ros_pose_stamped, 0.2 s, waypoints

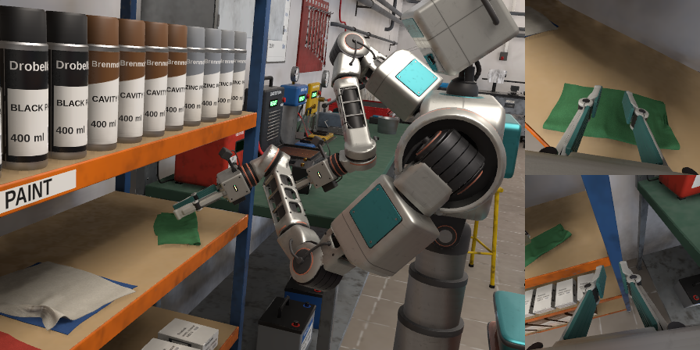R 483 -111 996, 81 -7 -59, -9 -100 0, 26. L 678 133 980, 76 41 -50, 47 -88 0, 39. Camera 71 1442 1424, 28 -93 -23, -95 -31 9
right_pose: {position: {x: 0.4831, y: -0.1110, z: 0.9958}, orientation: {x: 0.890, y: -0.038, z: 0.455, w: 0.020}}
right_gripper: {position: 0.0262}
left_pose: {position: {x: 0.6784, y: 0.1327, z: 0.9797}, orientation: {x: -0.841, y: -0.211, z: -0.484, w: 0.119}}
left_gripper: {position: 0.0391}

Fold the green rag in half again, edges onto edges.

right_pose: {position: {x: 0.4836, y: -0.1103, z: 0.9958}, orientation: {x: 0.890, y: -0.035, z: 0.454, w: 0.021}}
left_pose: {position: {x: 0.6866, y: 0.1135, z: 0.9434}, orientation: {x: -0.841, y: -0.211, z: -0.484, w: 0.119}}
left_gripper: {position: 0.0397}
